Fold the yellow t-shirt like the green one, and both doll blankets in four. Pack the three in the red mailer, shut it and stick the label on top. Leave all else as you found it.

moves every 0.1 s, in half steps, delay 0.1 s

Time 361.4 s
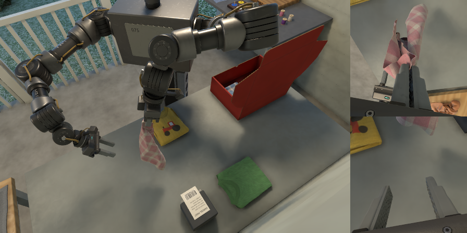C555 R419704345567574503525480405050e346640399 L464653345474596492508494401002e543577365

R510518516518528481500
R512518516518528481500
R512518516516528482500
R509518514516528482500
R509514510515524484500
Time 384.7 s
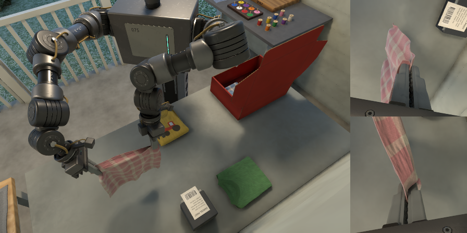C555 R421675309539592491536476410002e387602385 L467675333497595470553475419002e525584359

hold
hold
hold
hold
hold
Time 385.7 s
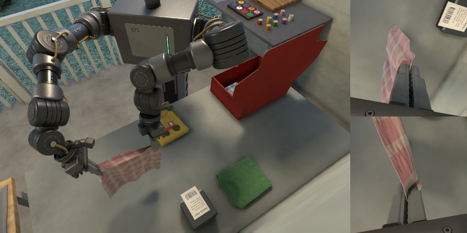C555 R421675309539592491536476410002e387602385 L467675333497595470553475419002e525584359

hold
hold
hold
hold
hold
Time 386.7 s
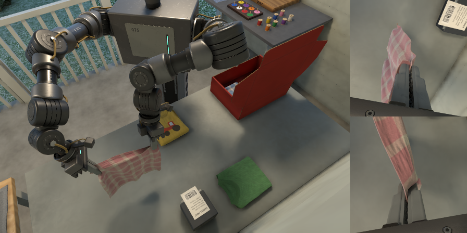C555 R419675310537592490535476409002e386601385 L466675332497595469551475418002e524584359

R439500512490518509500 L450506469496520491500
R440502508488520511500 L451510464496522491500
R449502502488520511500 L458512462496522493500
R462502495486520511500 L466516461496522493500
R469502491486520511500e472500511 L473518463494522493500e458512504
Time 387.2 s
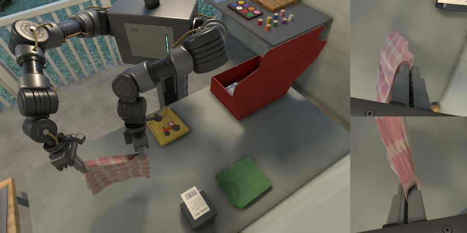C555 R405675311527593476523470407002e373596390 L455677324499595468534470411002e512588359

R475504489486520511500e479508505 L480520466494522491500
R478506487487518513500 L484520467494520491500
R492514475487512515500 L493526461493512489500
R505520462486506518500 L504532456491504488500
R510530463486502518500 L510536463491500490500
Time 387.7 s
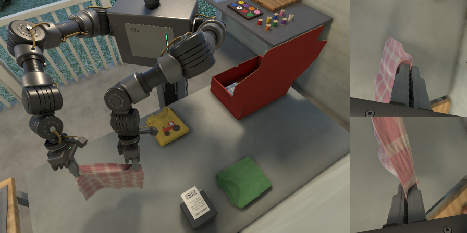C555 R401677307513592462514461409002e370597391 L451683314502593463518464409002e503592359

R507534476486500518500 L507538478494500491500
R499534502489500513500e489524496 L500534502
R496532526490500509500 L494534526497500497500
R489532542491500504500 L493532539
R493534549491498504500 L492532543
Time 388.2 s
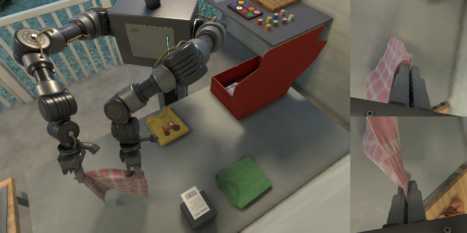C555 R401685306502588453519454413002e372602389 L452692313507591460516459410002e498598358

R492534547493498504500 L495534540
R495534542495500503500 L495534538502500500500
R495536538496500501500 L494536536e488512501
R495538538496500499500 L494534534502500500500
R493538539494498499500 L494534536
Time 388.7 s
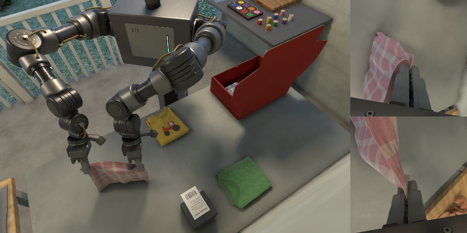C555 R400694316500586448520449416002e363604392 L450701323507592460516460410002e495602358

R492534535 L494532534502500501500
R495522522498500499500 L497522521
R500508508 L500508508
hold
hold
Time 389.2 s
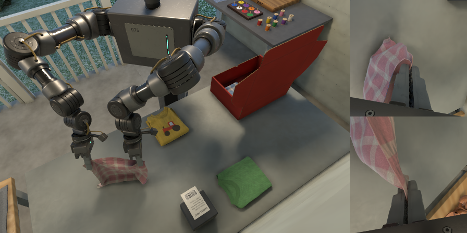C555 R398700322501584446520447418002e358608393 L449706328507592462517461409002e493606358

hold
R500500500498500500500
L500500500
R498510511 L500510508
R495524524496500499500e473528508 L497524521e499530494
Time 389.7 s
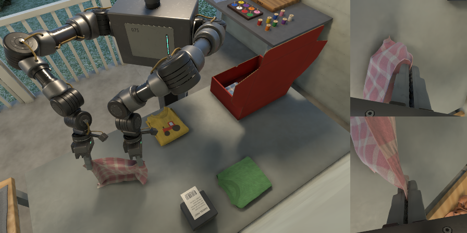C555 R399700322501584446520446418002e358608393 L449706328507592462517461409002e493606358

R494536534494498499500e464540513 L493532532e496540493
R492538537494498499500e468538512 L492536537502500500500e491536496
R492536537496500499500 L492534537
R495536538496500499500 L494534536502500500500
R495536538496500499500 L496534536
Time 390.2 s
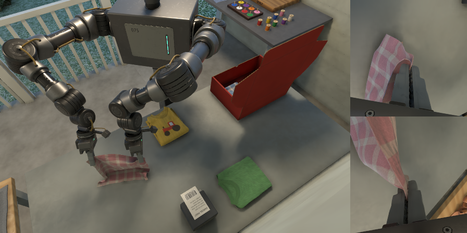C555 R397709331502582442520443420002e351615396 L447714336507592462517462409002e492613357

R494538536496498499500 L496534534504500501500
R492538537496498499500e467550516 L494534534
R494538536496500499500e467554518 L494532534504500501500
R493536539496500499500 L494532534
R494536536496500499500 L494532534504500501500
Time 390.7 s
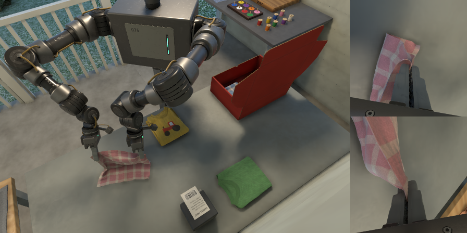C555 R395718340503580440520440422002e344625399 L446722345506593465517464408002e488619357

R495536538496500499500 L494532534
R495538538496500499500 L496532534504500501500
R493538539496498499500 L496532534
R492538537496498499500e467552534 L494532536504502499500
R492536537496500499500e470556538 L494530534504500501500
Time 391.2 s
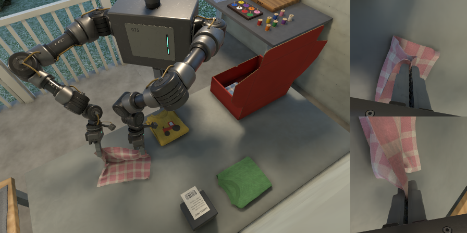C555 R394727349503578437520438424002e338635404 L445730353506594468517467407002e485626358

R493536539496500499500e476552536 L494530534504500501500
R495534538e479542532 L494530534504500501500e499540504
R496534538e478548538 L494532536506500501500e497544503
R495536538496500499500e474558549 L496530536506500501500e497538505
R495536538e475556551 L494530536
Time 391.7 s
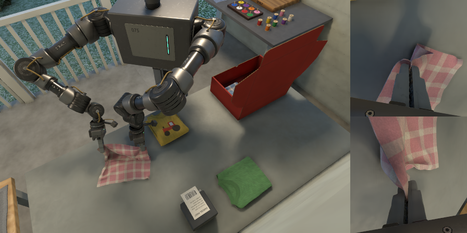C555 R392736358504576435520436426002e332647413 L443738362505596472518471406002e483635359

R493536539 L494528536504500501500
R493534539496498499500e484546545 L494528534506500501500
R496530534e486546546 L497524530
R496522526e489540542 L497520523504502501500
R497512515e496526526 L497510515
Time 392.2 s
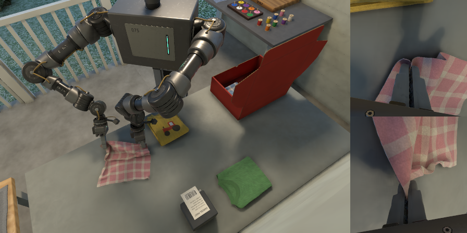C555 R390745368505574433520434428002e327659424 L441745370505597475518475405002e480641362

hold
L500500500
hold
R500500500
hold
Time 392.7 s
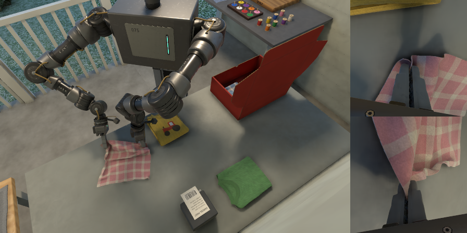C555 R390746369505574433520434428002e326662428 L441746371504597476517476404002e480643362

hold
hold
R499500506502502501500 L500500508502500501500
R499498515507502503500 L498498517505500503500
R498498525513502503500 L496498526505500505500
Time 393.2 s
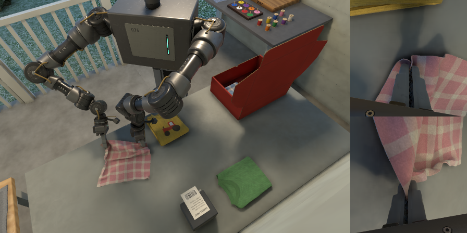C555 R390746370504575434520435427002e326662428 L441746372504597477517477404002e480643362

R495498532517502504500 L495498532507500504500
R494498536519502504500 L494498536510500506500
R492498537519502504500 L492498537510500506500
R495500530517502504500 L495498530508500506500
R495500524513502503500 L497500523505500505500
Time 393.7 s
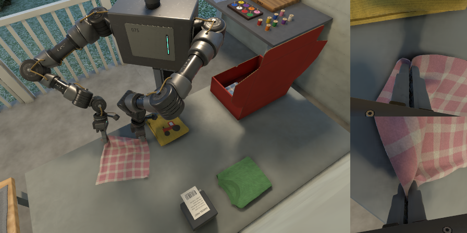C555 R388745378501583445520446418002e327657424 L439745380499599483518484403002e482644361

L499500513505500503500
hold
hold
hold
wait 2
R500500502506500501515 L500500502500500500515
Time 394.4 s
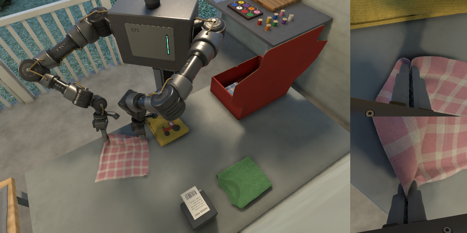C555 R388745380500586448520450416002e328655421 L439745382497599486519487403002e482645361

R501502504513500501513 L501500504502500500513
R499502506519500502500 L499502506504500501500
R498504509523500503509 L499502506506500501508
R498502511526500504500 L500502510506500501500
R499502513526500504521e531472456 L499502513506500501515
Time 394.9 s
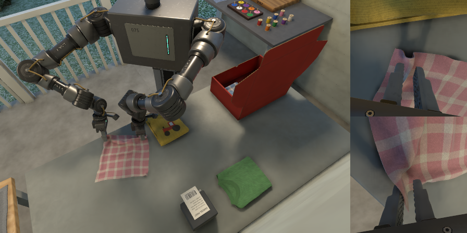C555 R388746381499591458521459411015e331651415 L439746383497599488519489402021e483645361

R497502515528500504500e530472460 L497504515506500501500
R498502517528500504508 L498504517506500501504
R498502519528500504500 L499504521508500500500
R497502523528500504500 L498502525508500500500
R496502528528500504500 L496502528509500502500e497502503
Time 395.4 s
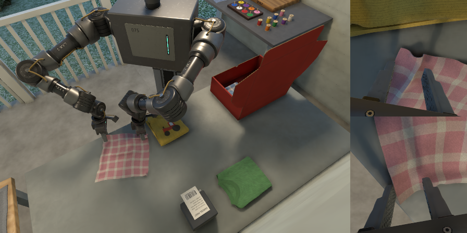C555 R387747385496598480522481404040e338645406 L439747387497600494519495402040e484647361

R497500530527500502500 L497500531507500503500
R498488525521500501500 L498488525504500501500
R500472516515500501500 L498474517
R500456508 L499454506502500500500
R500446500502502500503 L500446502502502500503
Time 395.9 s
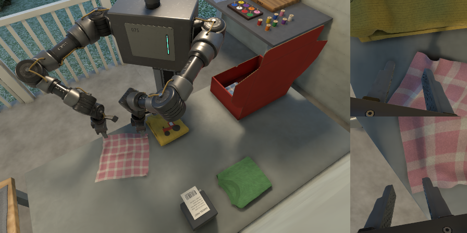C555 R387744391494600499522500403040e341642403 L438744393496600499519499402040e483646361

R502446489501506496500 L502446489500504502500
R503452477502510491506 L502452481500506502506
R504460462502510491500 L502458467500508502500
R505462450500510492500e496466501 L504462456499508502500
R505468441500510492500e505470495 L507468449499508502500
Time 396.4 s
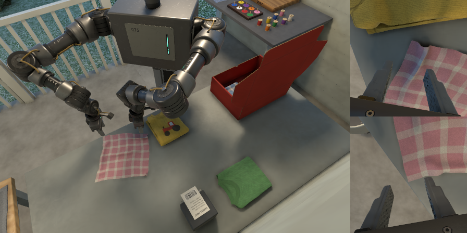C555 R387732387499600501517501401046e338633404 L438732390495600499515500401046e486637358

R506472437502510489504 L508472445500508502504
R506480437502510489500 L505480443500508502500
R506488439500508492500 L506490445500506500500e524480488
R507496443499506496500 L506496445498504500500
R507498443 L506498445
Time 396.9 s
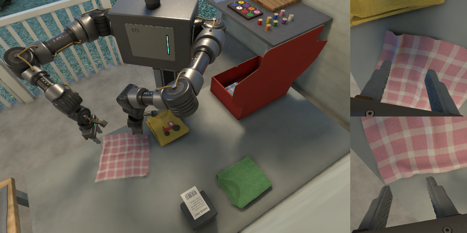C555 R388726372507600501509501400050e340629403 L440726377493600500509500400050e494630354

R510500444 L505500443
R512498444 L505500443
R511500452 L505500452
R506500466 L504500464
R502500483 L502500481
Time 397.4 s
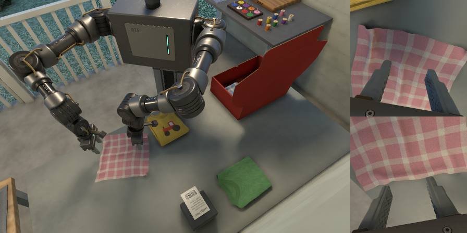C555 R391726358507600501508501400050e348629396 L441726363493600499508500400050e499629352

L500498492500500500500
R500500500
R500500500
hold
R498504500 L500506502
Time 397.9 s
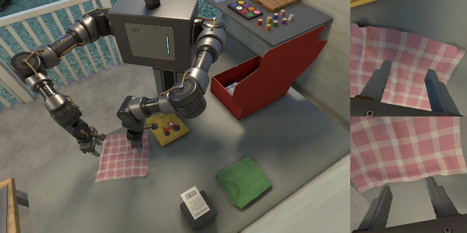C555 R391726356507600501508500400050e349629395 L441726360493600499508500400050e500629352

R497514503 L503514503
R496526507500502502500 L505526505500502498500
R494538508 L508536506
R494544508499502502500 L508544506501502498500e495524503
R494546508499502502500 L508548506501502498500
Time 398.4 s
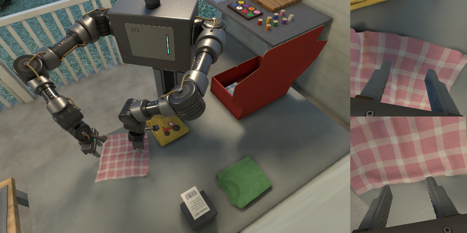C555 R390732357506600501507501400050e349632395 L442732362494600499507500400050e499632352

R496546507499502504500 L507548504
R495546505499502504500e513524493 L505546505500504498500
R497548503 L504548501
R500546500500502500500 L502546501
R500542500500502500500 L502542500
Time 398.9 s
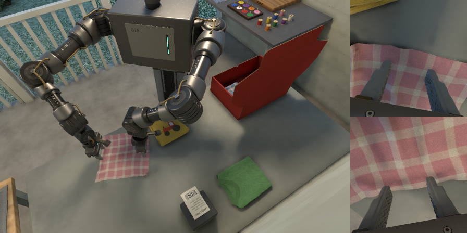C555 R389744358504600500505500400050e351639395 L443744362496600500504500400050e497640354

R500532500 L500534500
R500520500 L500520500
R500510502 L500510502
hold
hold
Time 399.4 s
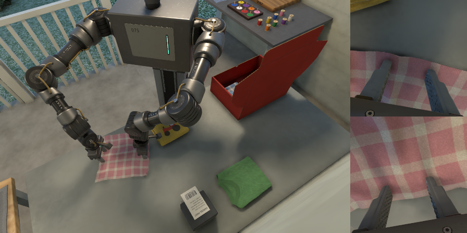C555 R389750358504600500504500400050e353645395 L444750362496600500504500400050e497646355

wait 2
R500502500 L500502500
R500504500 L500504500
R500506500 L500506500
R502506500 L500506500
R502508500
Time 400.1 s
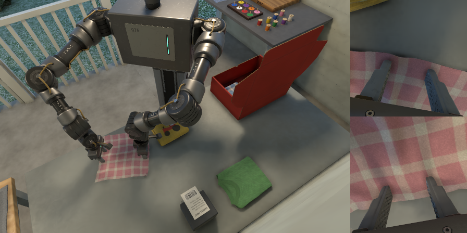C555 R389750358504600500504500400050e353645395 L443750362496600500504500400050e497646355

L500506500
hold
L500508500
hold
L500506500
hold
hold
R500506500500500500492 L500506500502500500492
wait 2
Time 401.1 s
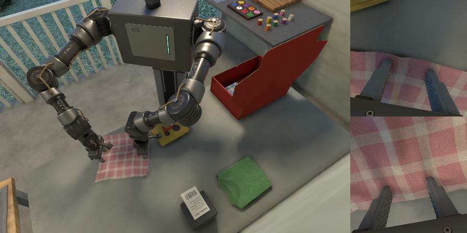C555 R389750358503600500504500400046e353645395 L443750362496600500504500400050e496646355

hold
hold
hold
R500508500502500500494 L500508500500500500494
hold
hold
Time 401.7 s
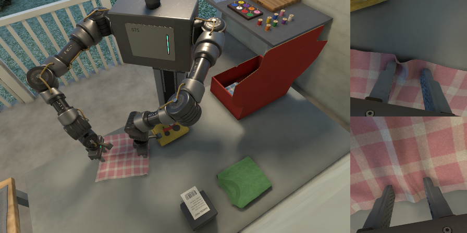C555 R389750358503600500504500400042e353645395 L443750362496600499504499400036e496646355

R500506500 L500506500
hold
R500508500
R500508500500500498494 L500506500502500500494
L500508500
R500506502
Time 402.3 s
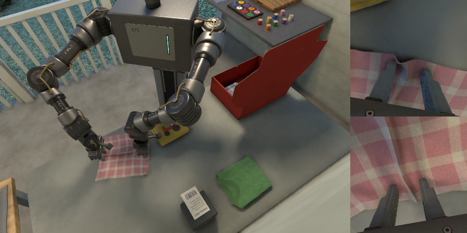C555 R389750358503600500504500400030e353646395 L443750362496600499504500400036e496646355

hold
L500506500
R500508502
R500508502502500500493 L500506502500500500493
hold
hold
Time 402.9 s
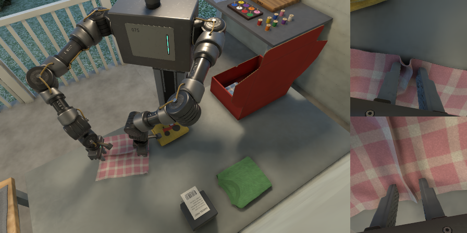C555 R389750358503600500504500400026e353646395 L443750362497600499504500400024e496646355

L500508500
R500506502500500500494 L500508500502500501494
hold
R500508500
L502506500
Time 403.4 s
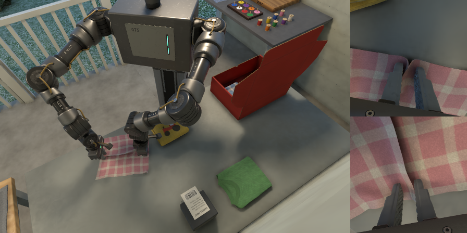C555 R389750358503600500504500400017e353646395 L443750362496600500504500400018e496646355

R500508500502498500493 L502506500500500500493
hold
R498506500500500500500 L500508500
hold
R500508500500500500497 L500508500502500500497
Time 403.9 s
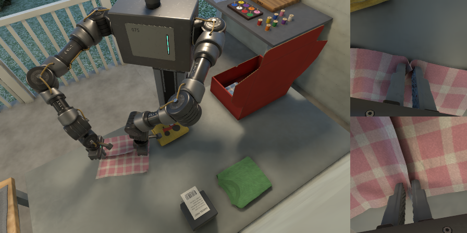C555 R389750358503600500504500400011e353646395 L443750362496600500504500400011e496646355

R500508500502500500497 L500508500500500500497
hold
L500506500
R500508500500500500495 L500506500502500500495
L500508500
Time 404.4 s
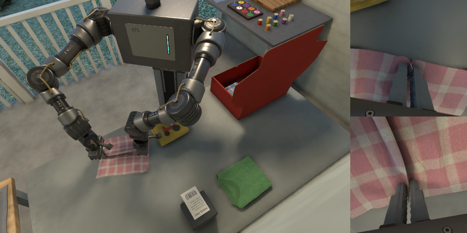C555 R389750358503600500504500400007e353646395 L443750362496600499504499400007e496646355

R500506500
hold
R500508500
L502506500
hold
R500506500
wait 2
R500496500 L500498500
R500484500 L500486500
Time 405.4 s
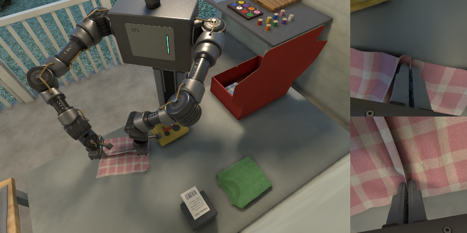C555 R389750358503600500504500400002e353646395 L443750362496600500504500400003e496646355

R500468500 L500470498
R500456500 L500456500
R502452501500498498500 L500452500498498500500
R503454497498498499500 L500454498
R504456491496496499500 L503458493498496499500
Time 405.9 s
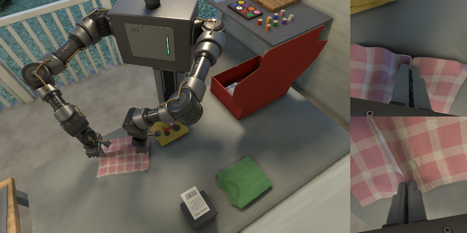C555 R389743358503600500504500400002e351641395 L443743362496600500504500400002e498641354

R504456483494496499500 L505458486495496497500
R509458475493496497500 L509458484493496497500
R511458469491496498500 L509458477494494499500e503460495
R514462464491494498500 L513462474496494499500e509464494
R515464459491494498500 L514464472495494497500
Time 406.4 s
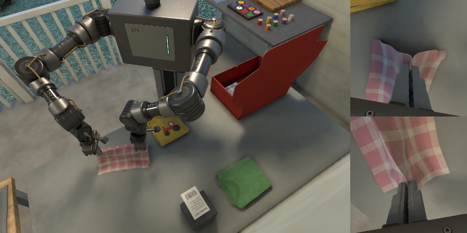C555 R391732353505600495508494400002e350634395 L445732359497600495508495400002e499633352

R515468459491496498500 L516466472493496497500
R515468458491496498500 L513468468493496497500
R515472459491494498500e516480490 L514472470494494499500
R517476459489494498500 L514476470492494500500
R517480457487494499500 L516480470491494498500
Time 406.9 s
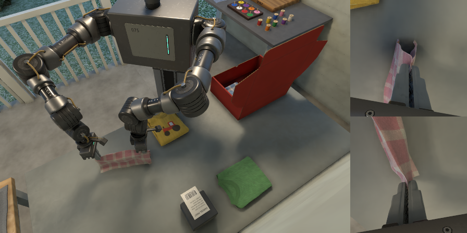C555 R394724343507599488512487402002e353629393 L448724352499600490512491401002e502626351

R516482455487494499500 L515482468491494498500
R516480453487494499500 L514480464489494498500
R516482453487494499500 L516482463489494498500
R520484452487494499500 L517486465489494498500
R520486452487496499500 L518488463491494498500
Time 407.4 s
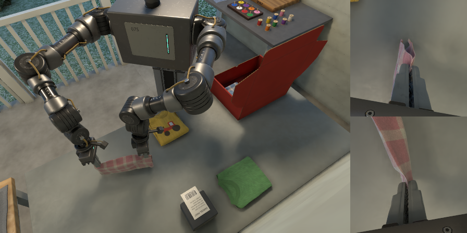C555 R398719332509597479517477404002e357627391 L452719343501598482517482403002e505621351

R520492452487496499500 L518492461489494498500
R519496450487496497500 L517496459489496498500
R521502448485496497500 L521502456489496498500
R523508447485496497500 L522508454489496498500
R519514459485498497500 L518514461491496498500
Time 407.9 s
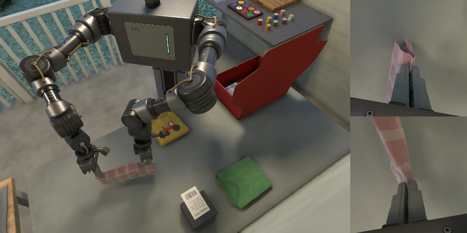C555 R403717320512594469520467408002e362629388 L456717333503597474520474406002e507620350

R511516475485498497500 L511518477491498498500
R502522501487500497500 L501522504491500498500
R493524524489500496500e465514516 L492524527e481512505
R489526540491500496500 L489526540496500499500
R488528546491498498500 L490528543496500499500
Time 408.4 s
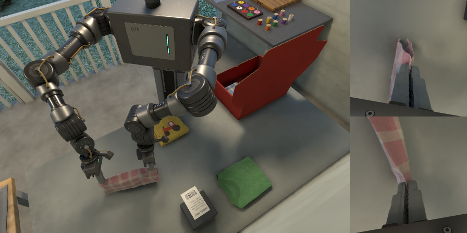C555 R406722316514590459520457412002e361634389 L458722330505595468521468408002e506624350

R489530542493500497500 L490530543498500499500
R491532539495500497500 L491530539
R490530535496500499500 L490530535
R490530535494498499500 L490530535
R490530537494500499500 L490530537
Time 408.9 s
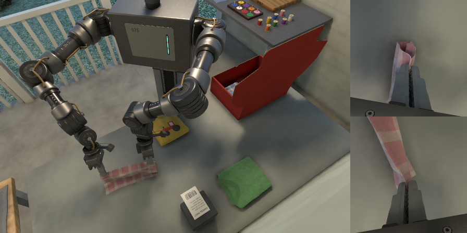C555 R403729326516587454519451415002e351639395 L455729340505594466521466408002e500629352

R490530537495500497500 L490530537
R492530537495500497500 L492530537
R490530535496500499500 L492530537
R490528537496500499500 L490528537
R490528537496500499500 L490528535e474520512
